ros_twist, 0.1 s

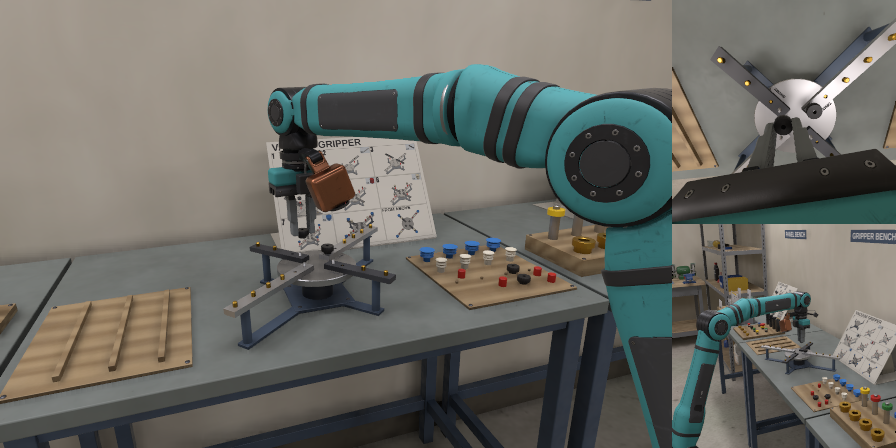R 791 237 134, -2 0 -100, 3 -100 0, 23. Camera -25 487 412, 89 -35 -30, -37 -93 -2

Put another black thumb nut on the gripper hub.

twist: {linear: {x: -0.004, y: 0.001, z: -0.031}, angular: {x: 0.03, y: 0.00, z: 0.06}}
gripper: {position: 0.000}
